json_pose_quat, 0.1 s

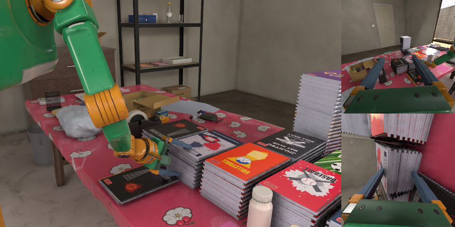R 299 -385 656, 67 -57 -47, -34 32 -88, 80. L 317 108 993, 36 -93 -7, -93 -36 3, 80. Camera -487 -476 1070, 94 15 -31, 16 -99 0
{"right": {"position": [0.299, -0.385, 0.656], "rotation": [0.220, -0.351, 0.781, -0.467], "gripper": 0.080}, "left": {"position": [0.317, 0.108, 0.993], "rotation": [0.396, 0.609, -0.404, 0.555], "gripper": 0.080}}

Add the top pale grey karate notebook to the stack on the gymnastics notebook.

{"right": {"position": [0.296, -0.381, 0.654], "rotation": [0.220, -0.352, 0.782, -0.466]}, "left": {"position": [0.317, 0.107, 0.992]}}
